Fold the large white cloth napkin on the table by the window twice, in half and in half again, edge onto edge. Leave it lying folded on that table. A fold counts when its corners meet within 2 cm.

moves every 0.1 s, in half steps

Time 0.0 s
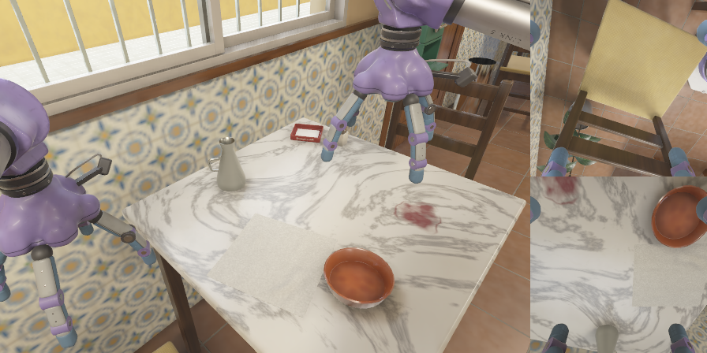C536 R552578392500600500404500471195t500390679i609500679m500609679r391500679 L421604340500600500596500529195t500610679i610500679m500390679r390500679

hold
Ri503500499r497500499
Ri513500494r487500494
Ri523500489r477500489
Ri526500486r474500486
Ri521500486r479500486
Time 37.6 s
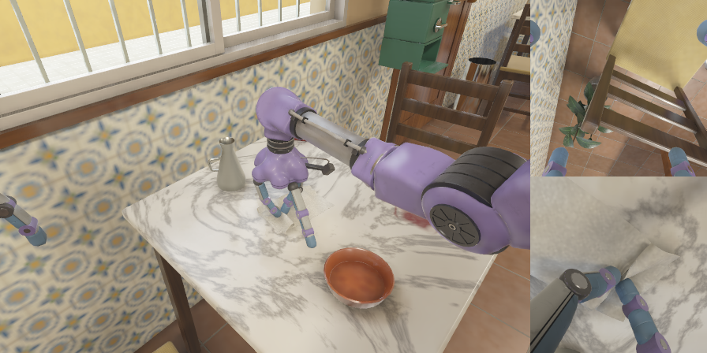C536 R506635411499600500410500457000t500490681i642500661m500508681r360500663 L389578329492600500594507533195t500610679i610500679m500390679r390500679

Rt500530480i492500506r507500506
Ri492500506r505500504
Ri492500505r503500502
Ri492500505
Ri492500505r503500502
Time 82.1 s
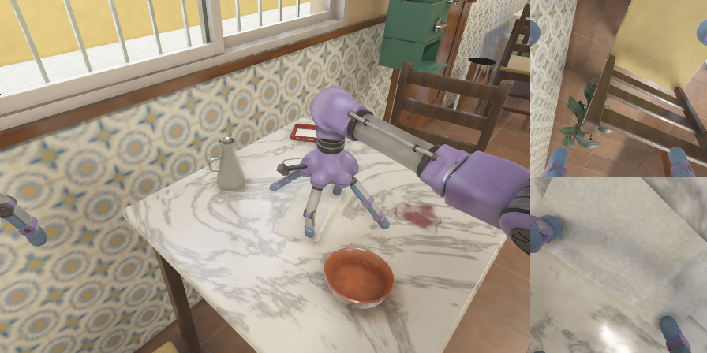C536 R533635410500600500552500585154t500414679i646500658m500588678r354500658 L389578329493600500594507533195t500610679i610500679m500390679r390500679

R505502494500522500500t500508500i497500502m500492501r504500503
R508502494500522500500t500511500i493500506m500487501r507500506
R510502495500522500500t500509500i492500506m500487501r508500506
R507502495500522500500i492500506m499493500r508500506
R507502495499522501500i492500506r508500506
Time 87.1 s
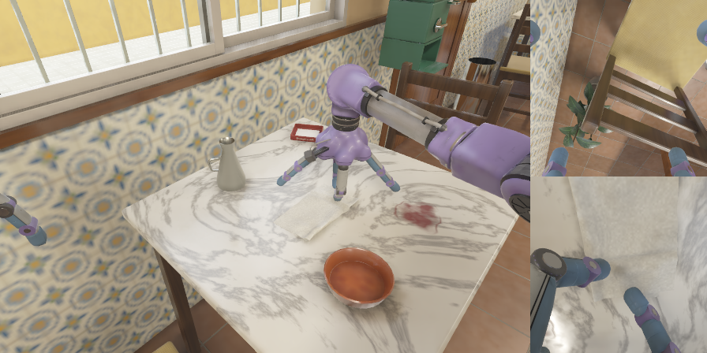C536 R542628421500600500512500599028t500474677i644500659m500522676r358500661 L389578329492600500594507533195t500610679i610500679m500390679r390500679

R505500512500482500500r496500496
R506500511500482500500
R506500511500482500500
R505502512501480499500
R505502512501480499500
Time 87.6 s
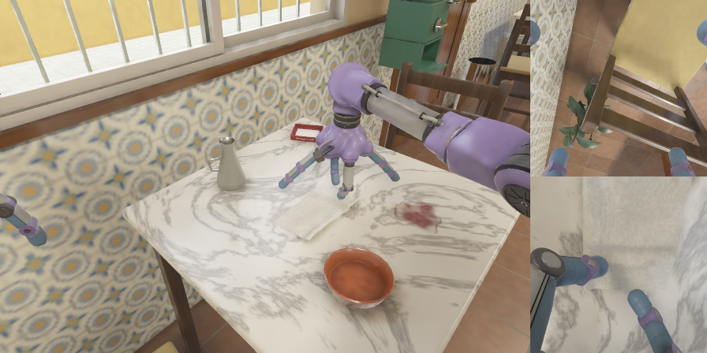C536 R544628425500600500493500600038t500471679i646500658m500529679r354500657 L389578329492600500594507533195t500610679i610500679m500390679r390500679

R506502511500482500500
R508502512500482500500
R506504514500482500500
R506504511500482500500
R506504511500480500500
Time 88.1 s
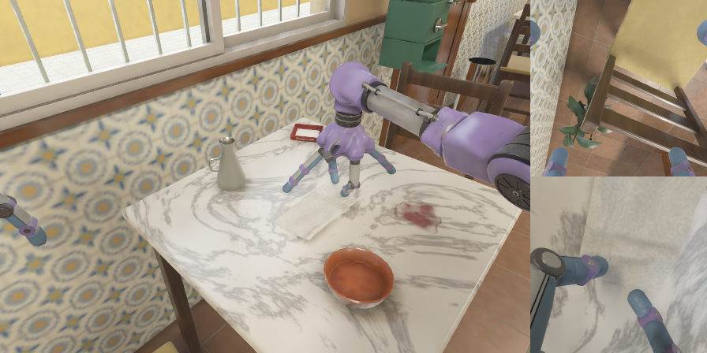C536 R546629428500600499476501597038t500471679i646500658m500529679r354500657 L389578329492600500594507533195t500610679i610500679m500390679r390500679

R506504511501480501500
R505504512501482501500
R506506511501482499500
R505504512501482499500
R505506512500482500500
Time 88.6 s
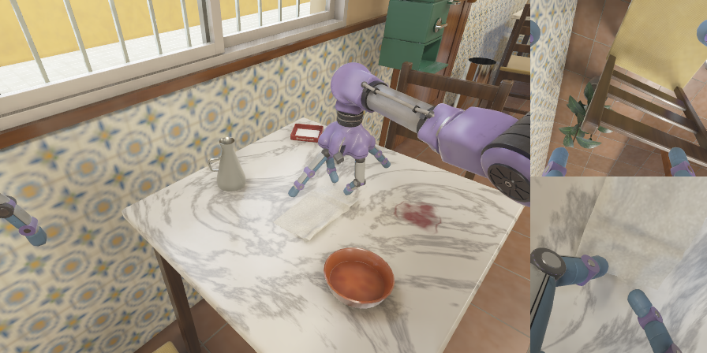C536 R547630431500600500459500591038t500471679i646500658m500529679r354500657 L389578329492600500594507533195t500610679i610500679m500390679r390500679

R508506512500482500500
R506506511500482500500
R505504510500484500500
R502504507500488500500
R502502504
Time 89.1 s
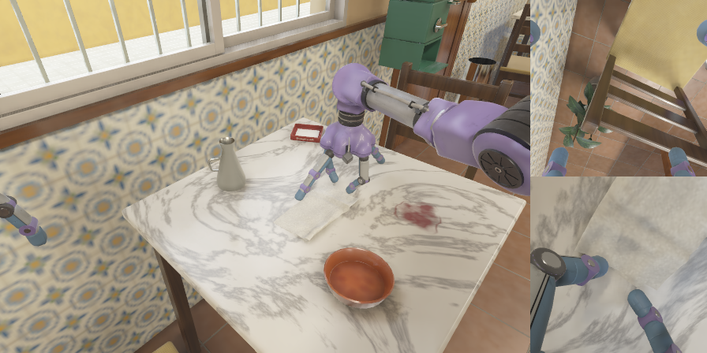C536 R548632433500600499447500585038t500471679i646500658m500529679r354500657 L389578329492600500594507533195t500610679i610500679m500390679r390500679

hold
hold
hold
R499506499
R496512499499500499500
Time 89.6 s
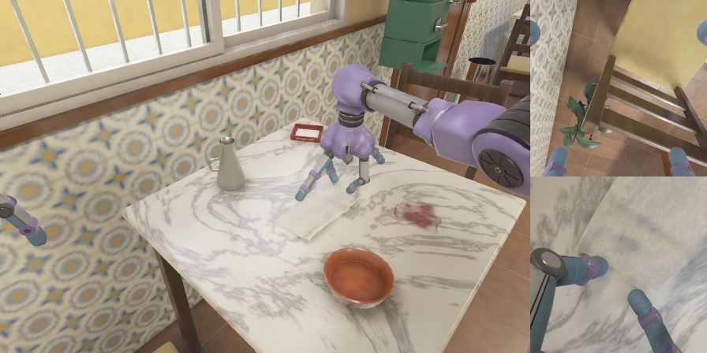C536 R549633433500600499447500585038t500471679i646500658m500529679r354500657 L389578329492600500594507533195t500610679i610500679m500390679r390500679

R496514499
R497512500499500499500
R500510500
R499508499
hold
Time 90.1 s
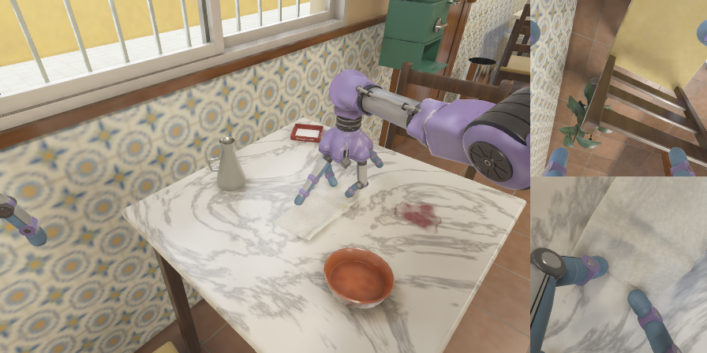C536 R548635433501600498447502585038t500471679i646500658m500529679r354500657 L389578329492600500594507533195t500610679i610500679m500390679r390500679

hold
hold
R503502500501496501500t500494500m500507500
R506502497501494501500t500486500m500515500
R505502494500494500500m500516500
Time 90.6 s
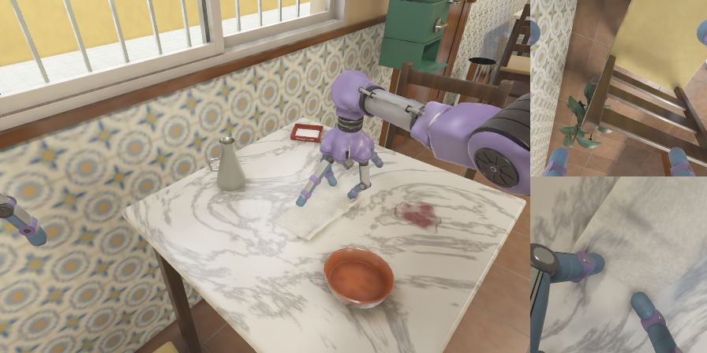C536 R549635433500600499445501583055t500463678i646500658m500537678r354500657 L389578329493600500594507533195t500610679i610500679m500390679r390500679

R504500496500494500500t500490500m500512500
R505500494500494500500t500495500m500507500
R507500495t500499500m500502500
R507500495500496500500t500509498i497500503m500488497r504500503
R506500497500496500500t500518494i492500506m500474491r507500506
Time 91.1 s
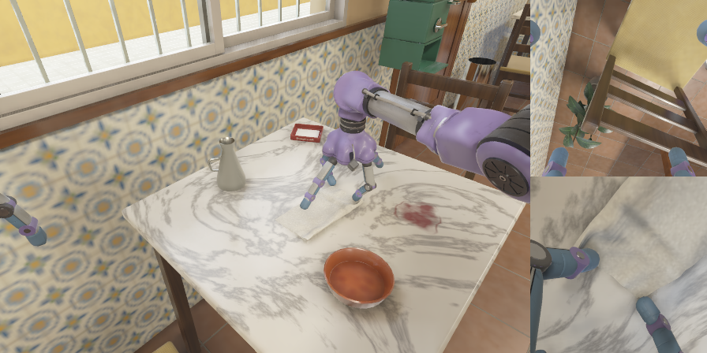C536 R550635431501600499441501581057t500462677i645500659m500539677r356500659 L389578329493600500594507533195t500610679i610500679m500390679r390500679

Rt500524489m500466484r508500506
R500500500t500515493i492500506m500478490r508500506
Rt500485507i507500495m500518509r494500495
Ri507500494r493500495
Rt500484507i507500494r493500495
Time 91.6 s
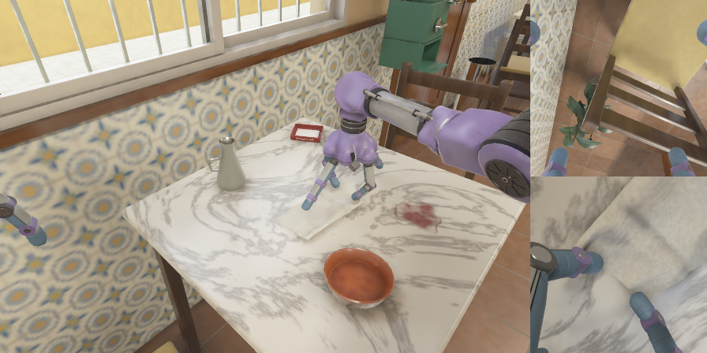C536 R550635431501600499440501580053t500463678i643500660m500535678r356500659 L389578329493600500594507533195t500610679i610500679m500390679r390500679

Rr497500498
Rt500498500i503500497m500504501
Rt500498499m500504501
R501496499
R501488499501500501500t500500499i503500497m500504501r499500499
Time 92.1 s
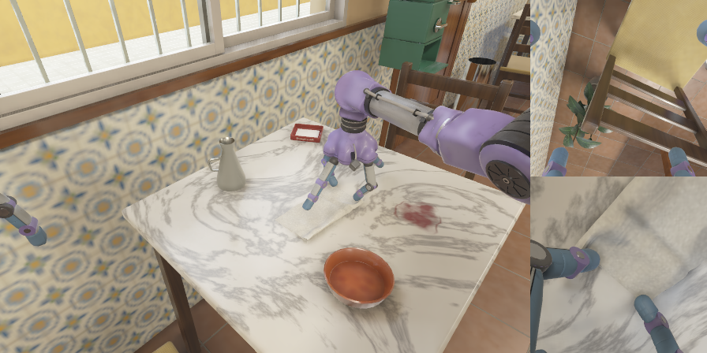C536 R550635431501600499440501580061t500460678i641500662m500540679r355500659 L389578329493600500594507533195t500610679i610500679m500390679r390500679

R500482500501502501500t500510500i505500496m500496500
R500484503500510500500t500509501m500491500
R499488504500516500500t500499501m500497499
R499494504500520500500t500506497i501500499m500484494r501500500
R500498503500518500500t500503500i502500498m500495500r499500498
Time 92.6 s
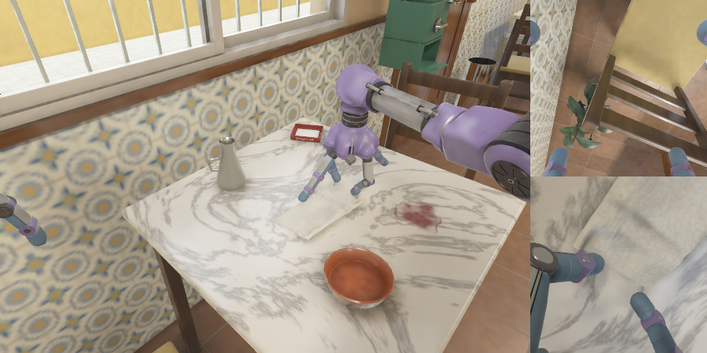C536 R550631432500600500451500587042t500468677i643500660m500529676r358500661 L389578329492600500594507533195t500610679i610500679m500390679r390500679

R499500501t500508498i501500499m500491497r499500499
Rt500513494i498500501m500483491r501500500
Rt500501500i503500497m500498500r495500496
Rt500503499i501500499m500494498r498500498
R501502499t500489505i505500496m500515507
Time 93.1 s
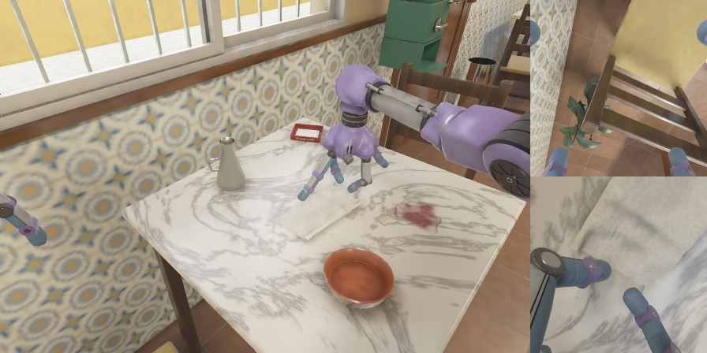C536 R550631432500600500453500588025t500476675i639500663m500520674r360500663 L389578329492600500594507533195t500610679i610500679m500390679r390500679

R503506494499496499500i505500496r495500496
R504508493t500492503r495500496
R501510496i504500496
R501510499r495500496
R500510500i503500497
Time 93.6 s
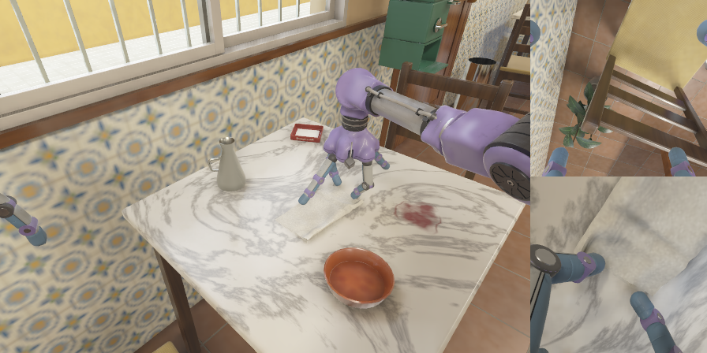C536 R551634431501600499451501587047t500467679i642500661m500533679r356500660 L389578329492600500594507533195t500610679i610500679m500390679r390500679

R500510500i505500496
R499508501
R500506500i503500497
hold
hold
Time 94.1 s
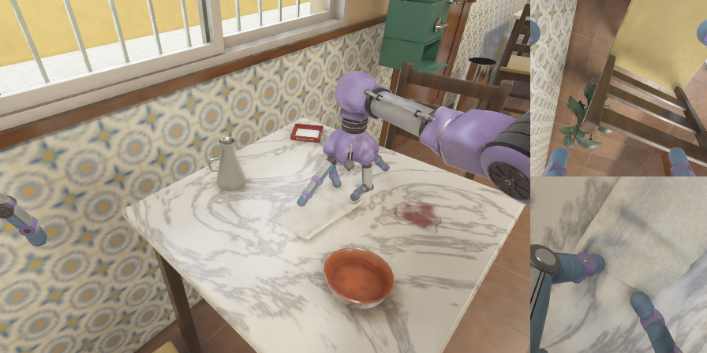C536 R551635431501600499451501587047t500467679i646500657m500533679r356500659 L389578329492600500594507533195t500610679i610500679m500390679r390500679

R501502499500498500500t500491500m500509500
R503502494t500490500m500511500
R504502493500496500500t500490500m500511500
R504500496t500496500m500507500
R503500497500498500500t500499500m500503500
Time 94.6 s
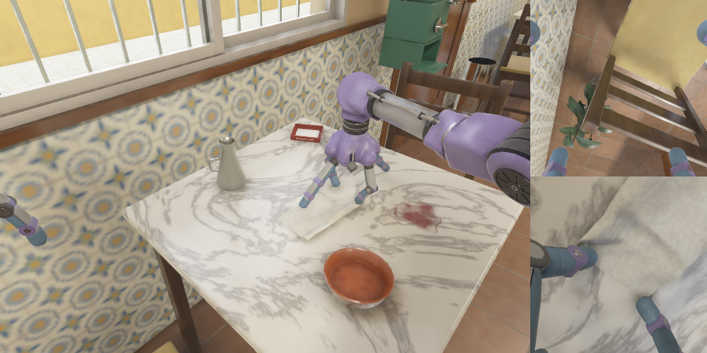C536 R552635430501600500449501586068t500456679i646500657m500544678r356500659 L389578329493600500594507533195t500610679i610500679m500390679r390500679

R503500497500498500500t500503500i497500503m500497500r500500499
Ri495500504r501500500
Ri495500504m500496500r501500500
hold
Rt500501500i498500502r496500497
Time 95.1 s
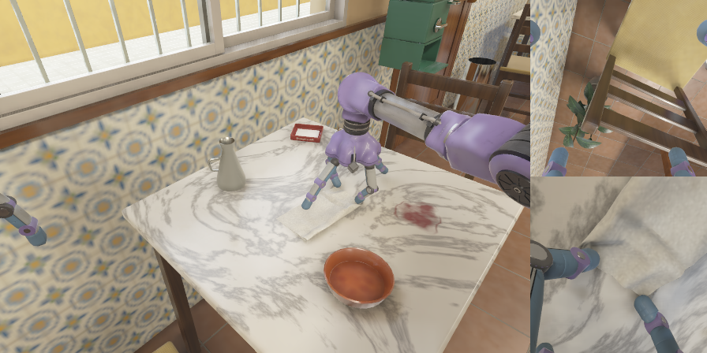C536 R552635430501600500448501586061t500459679i641500662m500540678r363500665 L389578329493600500594507533195t500610679i610500679m500390679r390500679

R500498500m500499500
R500484500
R499470499501496501500t500501500m500499500r498500498
R493466493501480501500m500499500
R487468485499460501500m500499500
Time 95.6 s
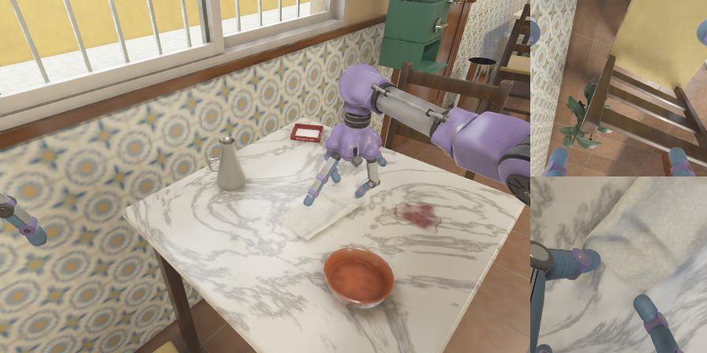C536 R551630429500600501440500580058t500461679i640500663m500539678r361500664 L389578329493600500594507533195t500610679i610500679m500390679r390500679

R475462477497436500500t500504500i506500494m500496500r494500494
R469458472500418500500
R464466468500412500500t500501500i504500496m500499500r493500494
R466478469499412499500t500501500i499500501m500499500r495500496
R463488469499412499500i501500500m500499500r495500496
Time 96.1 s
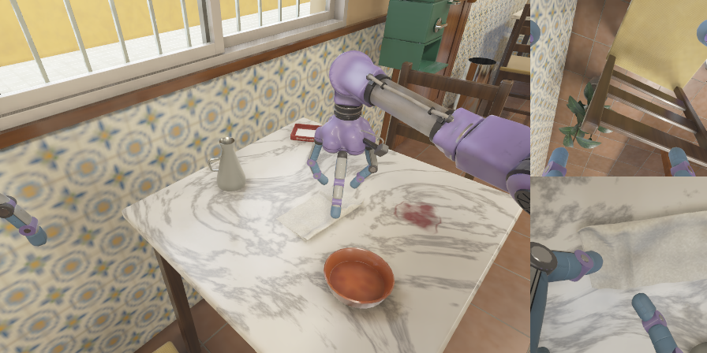C536 R542621421500600501401500517052t500464679i644500659m500536678r357500660 L389578329493600500594507533195t500610679i610500679m500390679r390500679

R463492469500410500500i498500502r498500498
R466494469499410501500t500501500i497500503r501500500
R466498469497414500500t500499500i501500499m500501500r498500498
R472500475499428499500t500501500i501500499m500499500r497500497
R482500484500456500500r496500497
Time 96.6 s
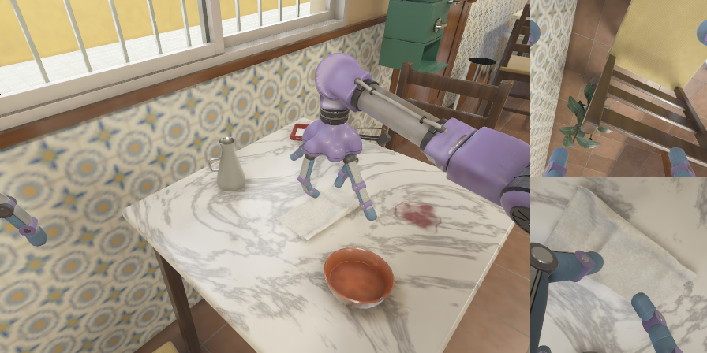C536 R534620414500600500416500446051t500465679i642500661m500535678r359500662 L389578329493600500594507533195t500610679i610500679m500390679r390500679

R494500495500484500500i499500500r498500498
Ri504500496m500501500r495500495
Ri503500497
R500502500500500500500i503500497
R500512500500496500500
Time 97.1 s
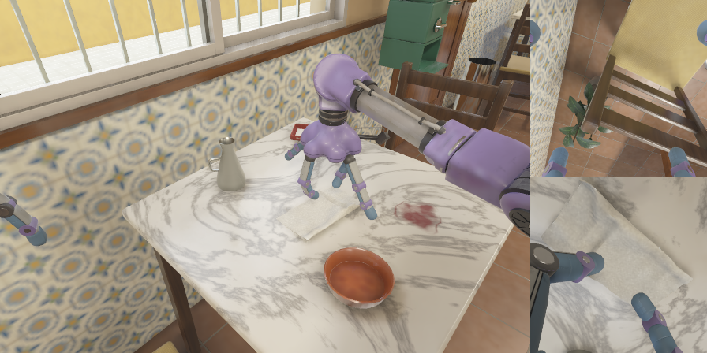C536 R533620413500600500418500443050t500465679i638500665m500535678r354500657 L389578329492600500594507533195t500610679i610500679m500390679r390500679

R500526500500494500500
R501542501500492500500i505500496
R501552501500494500500i506500495
R500548500500496500500
R499536499i505500496
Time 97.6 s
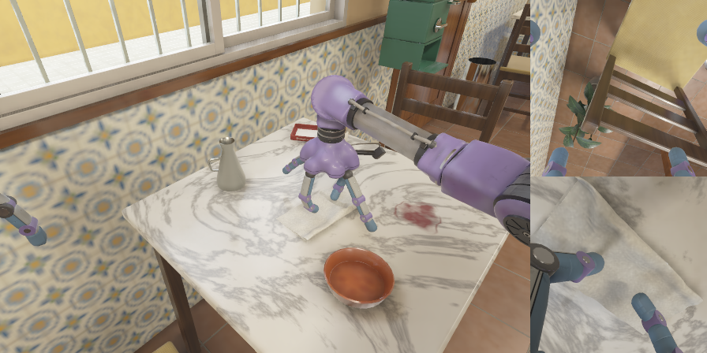C536 R534632413500600500421500439050t500465679i640500663m500535678r354500657 L389578329492600500594507533195t500610679i610500679m500390679r390500679

R500524500i505500496
R501516501i505500496
R500512500i504500496
R500510500
R500506500i503500497
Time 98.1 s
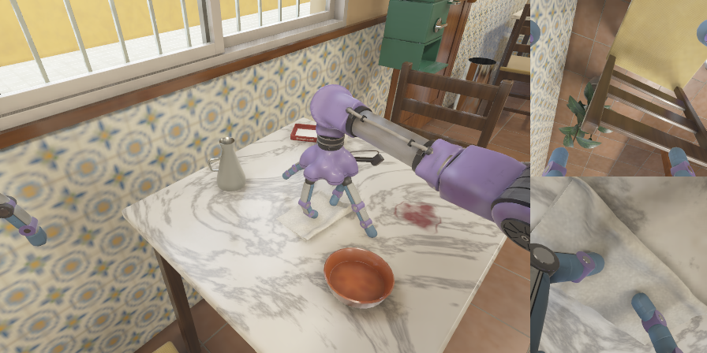C536 R534635413500600500421500439050t500466679i643500660m500535678r354500657 L389578329492600500594507533195t500610679i610500679m500390679r390500679

hold
R500502500m500499501
Rt500499501i504500496
hold
hold
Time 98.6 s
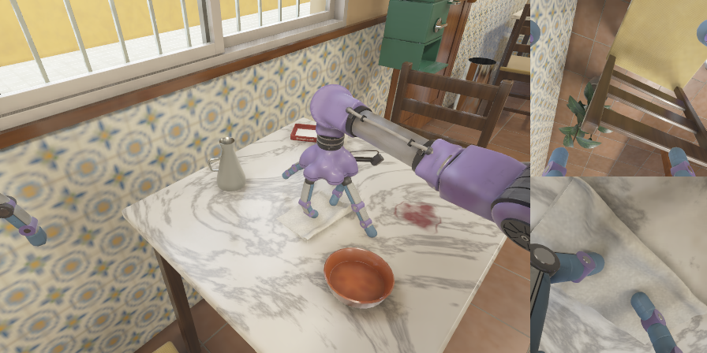C536 R533635414500600500421500439049t500466679i643500660m500534679r354500657 L389578329493600500594507533195t500610679i610500679m500390679r390500679

hold
hold
Rt500499500
hold
Rm500501500
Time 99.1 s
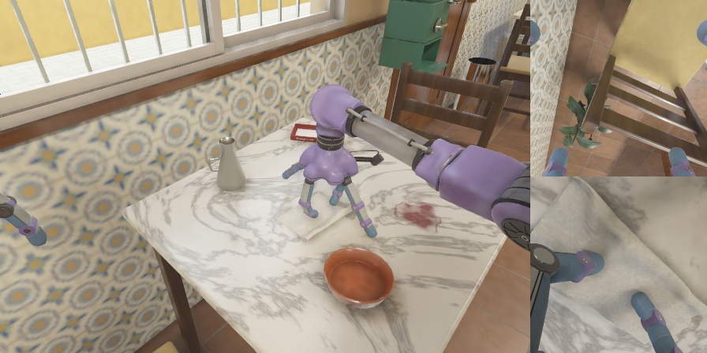C536 R533635414500600500421500439049t500465679i643500660m500534679r354500657 L389578329492600500594507533195t500610679i610500679m500390679r390500679

Rt500499500
hold
Rm500501501
hold
hold
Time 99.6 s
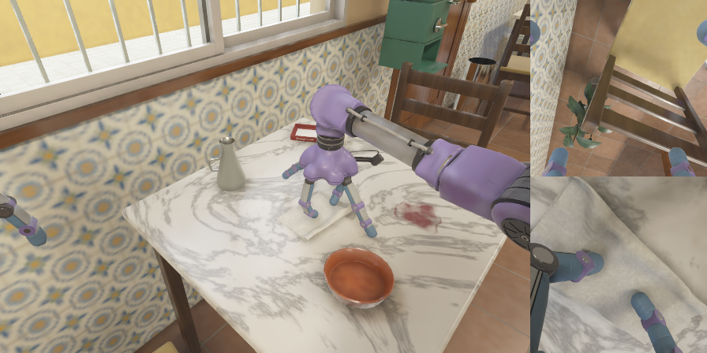C536 R533635414500600500421500439050t500465679i643500660m500534679r354500657 L389578329493600500594507533195t500610679i610500679m500390679r390500679

Rt500499501m500502501
hold
hold
hold
hold
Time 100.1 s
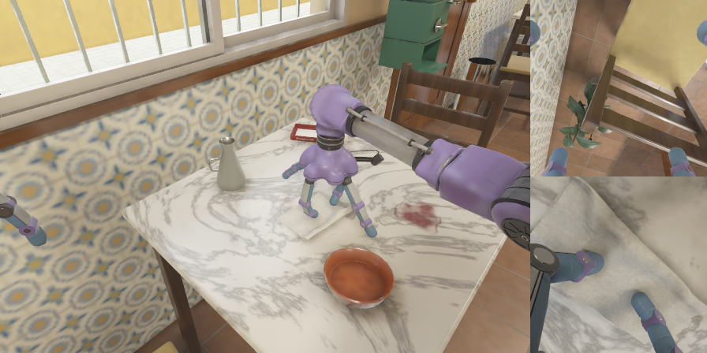C536 R533635414500600500421500439050t500465679i643500660m500534679r354500657 L389578329493600500594507533195t500610679i610500679m500390679r390500679

hold
hold
hold
Rm500502501
hold
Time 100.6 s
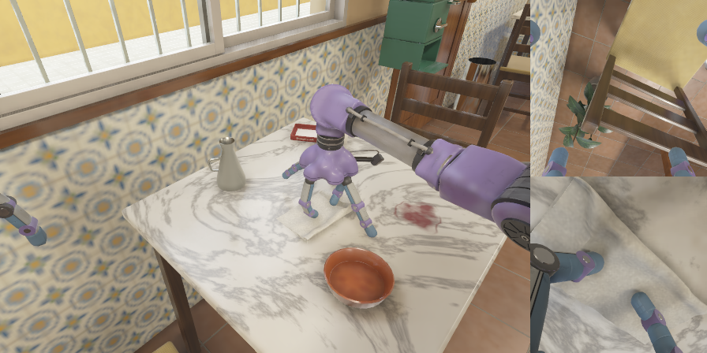C536 R533635414500600500421500439050t500465679i643500660m500534679r354500657 L389578329493600500594507533195t500610679i610500679m500390679r390500679

hold
hold
hold
hold
hold
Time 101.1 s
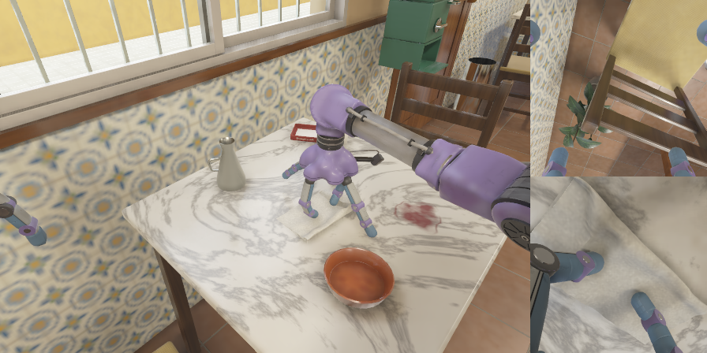C536 R533635414500600500421500439050t500465679i643500660m500534679r354500657 L389578329492600500594507533195t500610679i610500679m500390679r390500679

hold
hold
Rt500500499m500503501
hold
hold
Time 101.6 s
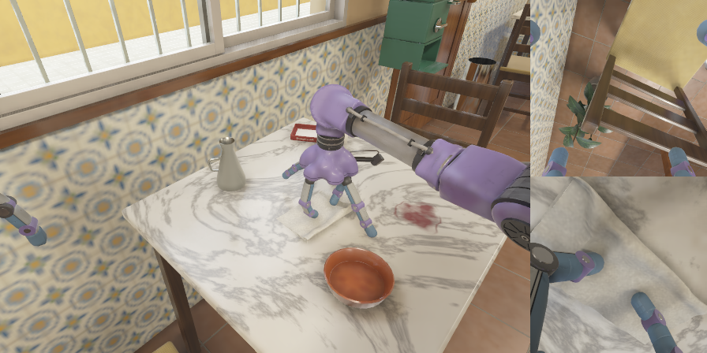C536 R533635414500600500421500439050t500465678i643500660m500535679r354500657 L389578329493600500594507533195t500610679i610500679m500390679r390500679

hold
Rt500500501
hold
hold
hold
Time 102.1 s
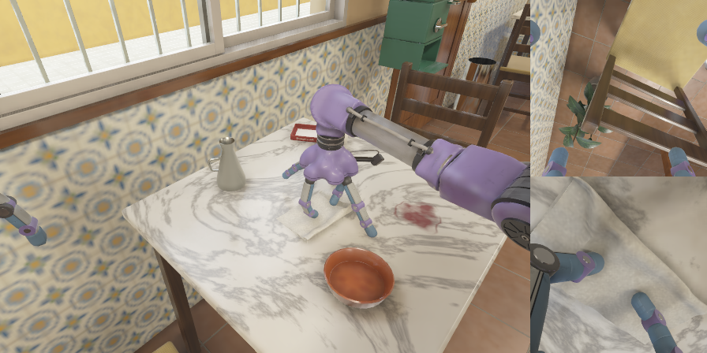C536 R534635414500600500421500439050t500465679i643500660m500535679r354500657 L389578329492600500594507533195t500610679i610500679m500390679r390500679

Rm500503500
hold
hold
hold
Rm500501501
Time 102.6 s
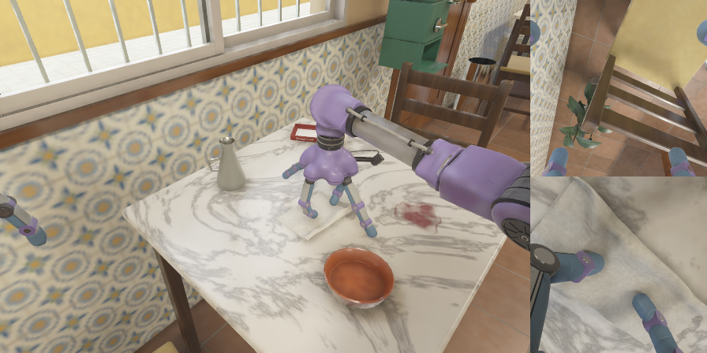C536 R534635414500600500421500439051t500466679i643500660m500537679r354500657 L389578329492600500594507533195t500610679i610500679m500390679r390500679

Rm500500501
Rt500499500
Rm500500501
hold
hold
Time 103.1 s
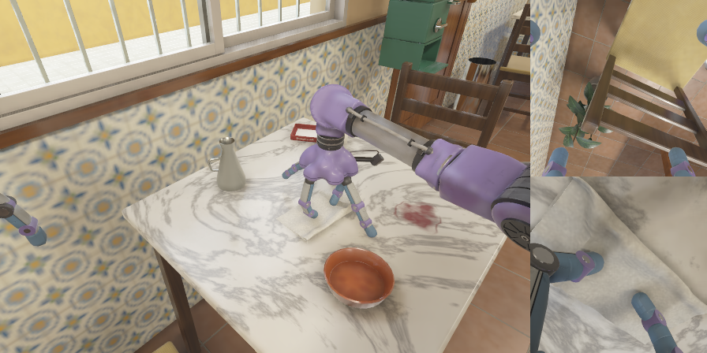C536 R533635414500600500421500439051t500465679i643500660m500535679r354500657 L389578329493600500594507533195t500610679i610500679m500390679r390500679

hold
Rm500500501
hold
hold
hold
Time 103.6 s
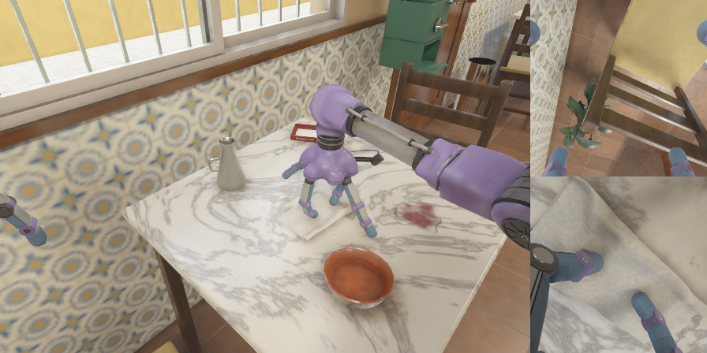C536 R533635414500600500421500439050t500465679i643500660m500535679r354500657 L389578329493600500594507533195t500610679i610500679m500390679r390500679

Rm500501500
hold
hold
hold
Rt500501500
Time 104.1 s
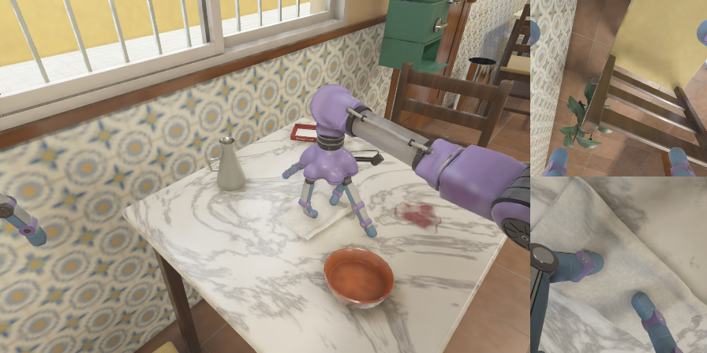C536 R533635414500600500421500439050t500465679i643500660m500535679r354500657 L389578329493600500594507533195t500610679i610500679m500390679r390500679

hold
hold
R500498500t500498500m500503500
R500492500t500497500
R500492500
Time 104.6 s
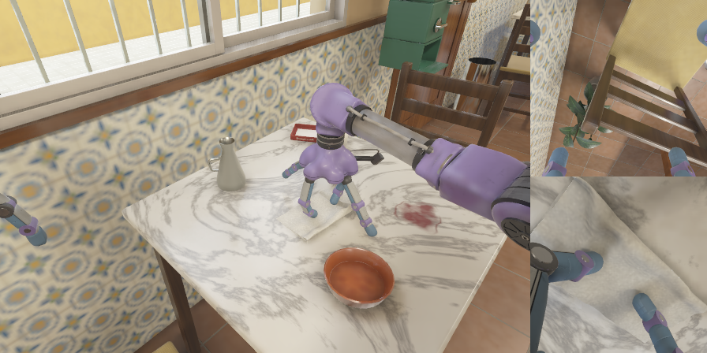C536 R533634414500600500421500439054t500463679i643500660m500537679r354500657 L389578329493600500594507533195t500610679i610500679m500390679r390500679

Rt500499500m500501500
Rm500499500
hold
hold
R500502500
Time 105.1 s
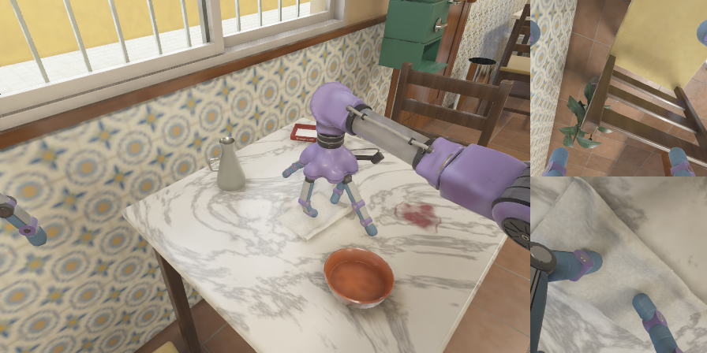C536 R533634414500600500421500439054t500463679i643500660m500537679r354500657 L389578329493600500594507533195t500610679i610500679m500390679r390500679

R500506500
R500508500
R500508500
hold
hold
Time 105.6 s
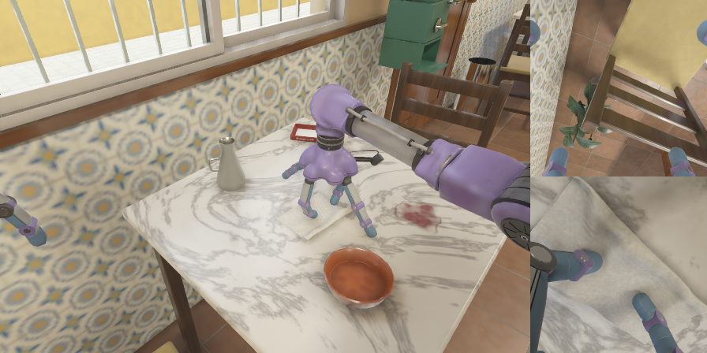C536 R533635414500600500421500439054t500463679i643500660m500536679r354500657 L389578329492600500594507533195t500610679i610500679m500390679r390500679

Rt500505500i503500497m500496500
hold
Rt500505500m500496500
Rt500505500m500496500
Rt500504500m500496500
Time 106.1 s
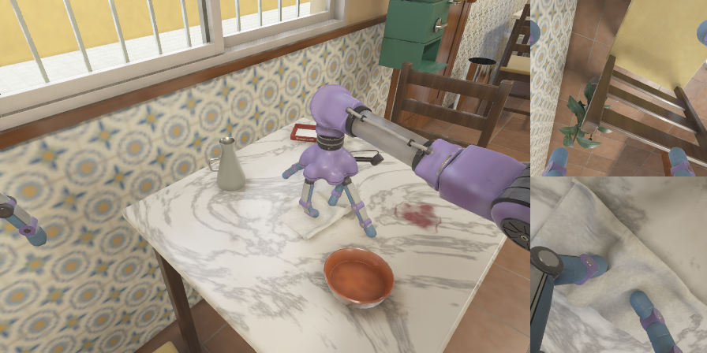C536 R533635414500600500421500439041t500471679i642500661m500531678r354500657 L389578329493600500594507533195t500610679i610500679m500390679r390500679

Rt500504500m500496500
Rt500504500m500496500
Rt500504500m500496500
Rt500504500m500496500
Rt500504500m500496500
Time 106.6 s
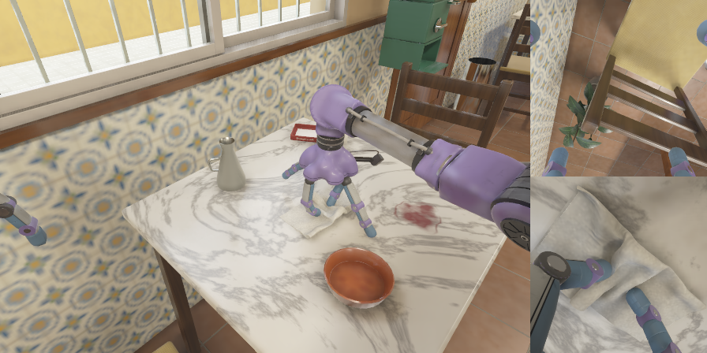C536 R533635414500600500421500439028t500477678i642500661m500525678r354500657 L389578329492600500594507533195t500610679i610500679m500390679r390500679

Rt500504500m500496500
Rt500504500m500496500
Rt500504501m500496501
Rt500504501m500496501
Rt500504500m500496500
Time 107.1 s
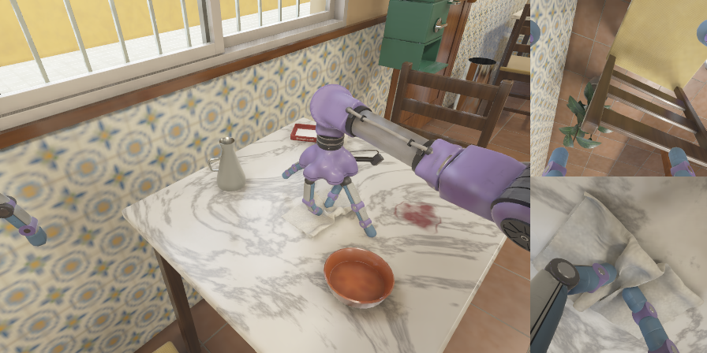C536 R533635414500600500421500439015t500484679i642500661m500519679r354500657 L389578329493600500594507533195t500610679i610500679m500390679r390500679

Rt500505500m500495500
Rt500505500m500495500
Rt500505500m500495500
Rt500505500m500495500
Rt500505500m500495500
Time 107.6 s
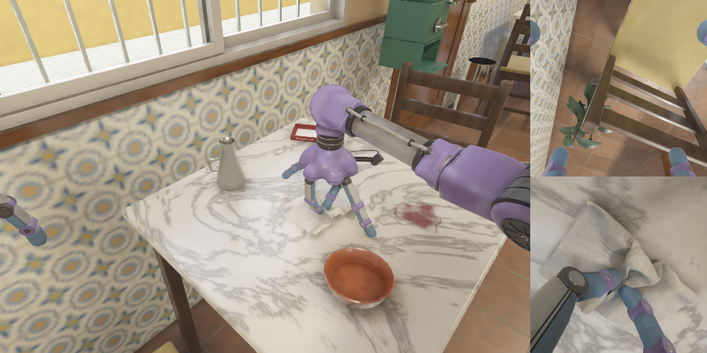C536 R533635414500600500421500439001t500491679i642500661m500512679r354500657 L389578329493600500594507533195t500610679i610500679m500390679r390500679

Rt500505500m500495500
Rt500506500
Rt500511493i502500498m500485491r503500503
Rt500521486i499500501m500471480r505500505
Rt500528480i495500504m500461471r508500506
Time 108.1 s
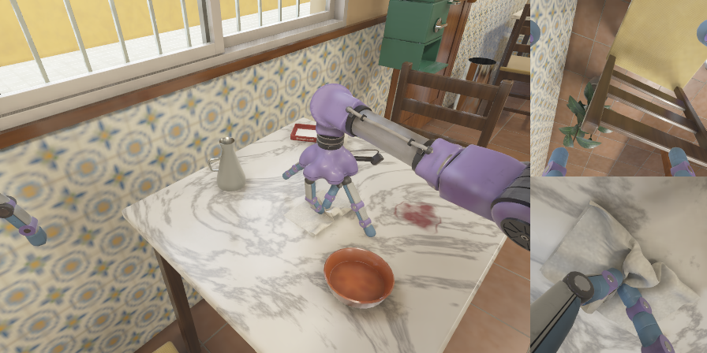C536 R533635414500600500421500439000t500493680i641500662m500511680r356500659 L389578329493600500594507533195t500610679i610500679m500390679r390500679

Ri493500505r508500506
Ri492500506r508500506
Ri492500506r508500505
Ri492500505r508500505
Ri496500503r508500505
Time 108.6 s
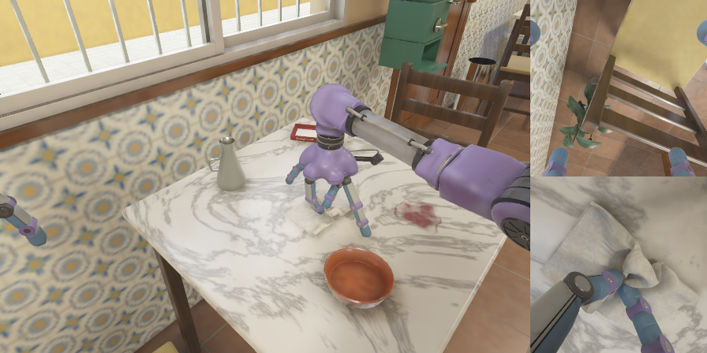C536 R533635414500600500421500439000t500493680i628500672m500511680r370500669 L389578329492600500594507533195t500610679i610500679m500390679r390500679

Ri498500501r508500505
Ri498500501r508500505
Ri499500500r509500504
Ri504500497r508500504
hold
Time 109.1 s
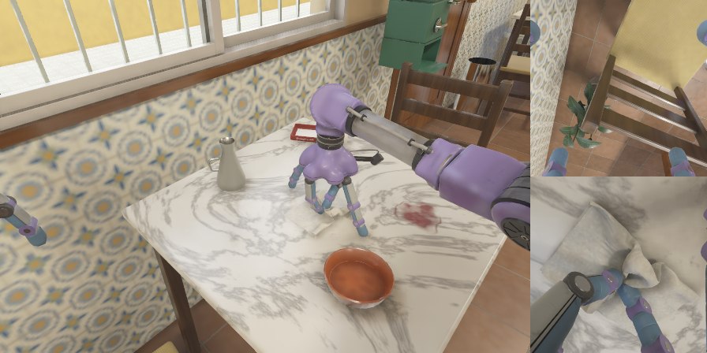C536 R533635414500600500421500439000t500493680i622500675m500511680r383500676 L389578329493600500594507533195t500610679i610500679m500390679r390500679

hold
R500486497
R498462496
R493434493
R485420489
